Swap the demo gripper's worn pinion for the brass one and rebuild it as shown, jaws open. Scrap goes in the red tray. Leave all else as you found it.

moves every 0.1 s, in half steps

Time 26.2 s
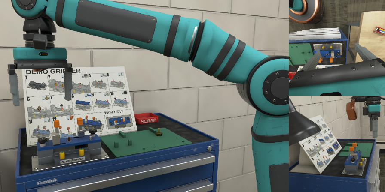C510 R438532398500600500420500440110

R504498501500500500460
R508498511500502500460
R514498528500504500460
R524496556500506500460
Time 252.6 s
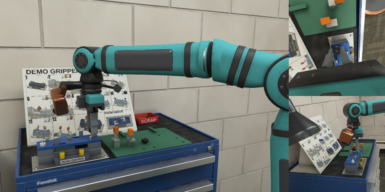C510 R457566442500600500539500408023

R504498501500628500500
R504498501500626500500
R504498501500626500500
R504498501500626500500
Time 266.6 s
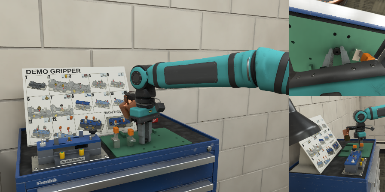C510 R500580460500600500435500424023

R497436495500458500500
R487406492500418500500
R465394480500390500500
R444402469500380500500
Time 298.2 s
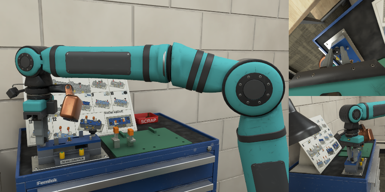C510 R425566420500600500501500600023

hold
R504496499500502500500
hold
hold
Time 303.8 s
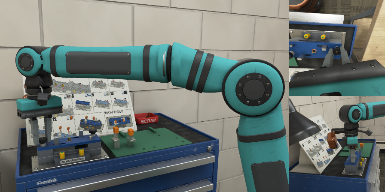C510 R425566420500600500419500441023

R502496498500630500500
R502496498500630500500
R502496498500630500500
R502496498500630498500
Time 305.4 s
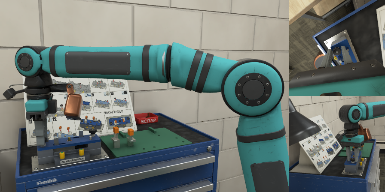C510 R425566420500600500481500598030

hold
R502498500
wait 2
R502480500
R508464501500496500500
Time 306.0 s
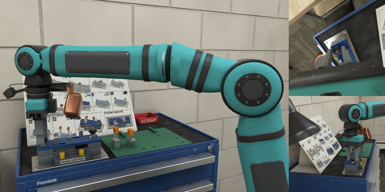C510 R425565420501600500481500598030

R526450512500470502500
R553450526500440502500
R582462543500412502500
R603480556502398500500
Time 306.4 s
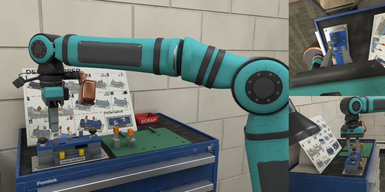C510 R435557425500600499445500584030

R614492562502390500500
R618498563502388500500
R618498563500388500500
R618498563502390500500
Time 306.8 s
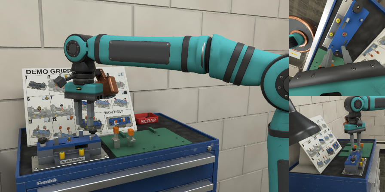C510 R455557437500600499404500529030

R616498564502390500500
R612500560502394500500
R590514548502410498500
R564528534502430498500
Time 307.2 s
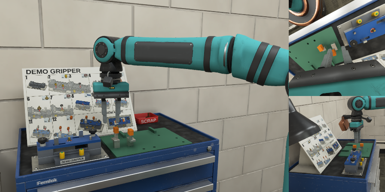C510 R473559447500600500405500468030

R536534518502458498500
R517530507
R506518501
hold
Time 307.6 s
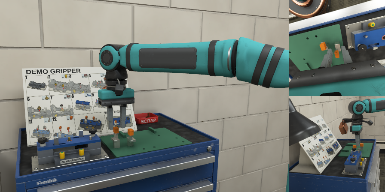C510 R476564448500600500410500456030

hold
hold
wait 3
R502510498
R502526500
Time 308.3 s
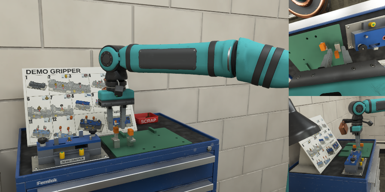C510 R476565448500600500410500456030

R502538500
R502544500
R502546498
R502544498
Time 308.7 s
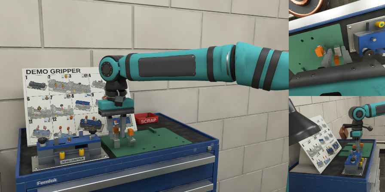C510 R476573448500600500410500456030

R502530498
R502514498
hold
hold
hold
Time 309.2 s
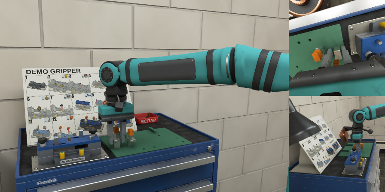C510 R476577448500600500410500456030

R502496500500500500470
hold
hold
hold
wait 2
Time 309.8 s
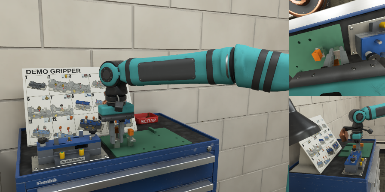C510 R476576448500600500410500456019

R502482498
R502466498
R502450498
R498440498
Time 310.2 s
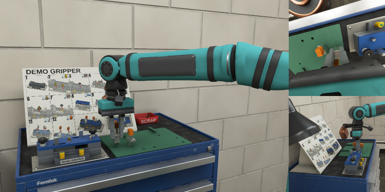C510 R476571448500600500410500456019

R487420490
R469406479
R442412459
R418434443
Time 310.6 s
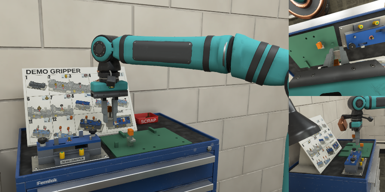C510 R469555444500600501410501456019

R399464432
R392484427
R390496426
R392500427
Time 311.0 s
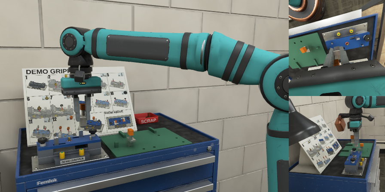C510 R450552431501600501410501456019

R399508432
R412518440
R444524459
R475520480
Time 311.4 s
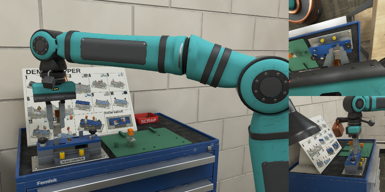C510 R435556422501600501410501456019

hold
R502502498
hold
hold
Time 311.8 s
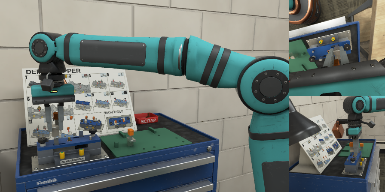C510 R435557421500600500410500456019

hold
R504498503
R504502503
R502508502
R502514500
